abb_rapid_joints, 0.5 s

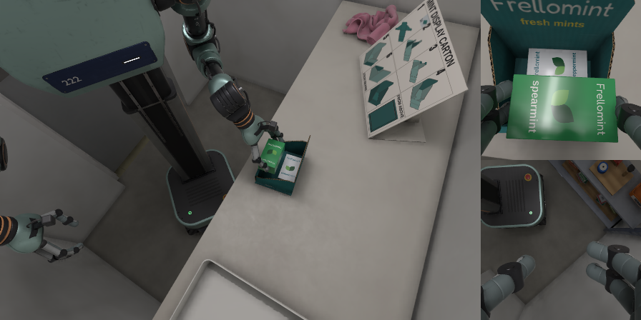R joints -4 37 128 55 -110 30, 359 -270 183, 0 24 -97, 100 0 0, 49, tips 0 -34 145, 12 33 146, -12 32 146. L joints -35 2 139 -21 -80 136, 318 325 121, 40 36 -84, 70 -71 2, 90, tips 0 56 146, 12 -51 147, -12 -51 147. Torso joints 851. Base. Camera 639 165 796, -45 8 -89, 36 93 -10
T_ROB_R: MoveAbsJ [-3.9,36.6,128.0,55.1,-109.8,29.7], vmax, fine, tool0;
T_ROB_R: g_MoveTo 49.2;
T_ROB_R: Set_thumb [0.0,-33.8,145.1];
T_ROB_R: Set_index [11.5,32.5,146.4];
T_ROB_R: Set_middle [-11.5,32.5,146.3];
T_ROB_L: MoveAbsJ [-34.9,1.7,139.2,-20.7,-80.3,135.5], vmax, fine, tool0;
T_ROB_L: g_MoveTo 89.9;
T_ROB_L: Set_thumb [0.0,56.2,145.5];
T_ROB_L: Set_index [11.5,-50.8,146.6];
T_ROB_L: Set_middle [-11.5,-50.8,146.8];
Set_torso [851.0];
Set_base [0.0,0.0,0.0];

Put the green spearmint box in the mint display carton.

T_ROB_R: MoveAbsJ [-3.9,36.7,128.1,55.1,-109.7,29.7], vmax, fine, tool0;
T_ROB_R: g_MoveTo 49.8;
T_ROB_R: Set_thumb [0.0,-34.1,145.2];
T_ROB_R: Set_index [11.5,32.8,146.5];
T_ROB_R: Set_middle [-11.5,33.5,146.3];
T_ROB_L: MoveAbsJ [-35.5,2.1,138.5,-22.2,-80.2,136.8], vmax, fine, tool0;
T_ROB_L: g_MoveTo 75.0;
T_ROB_L: Set_thumb [0.0,41.5,146.2];
T_ROB_L: Set_index [11.5,-38.8,146.5];
T_ROB_L: Set_middle [-11.5,-39.9,146.7];
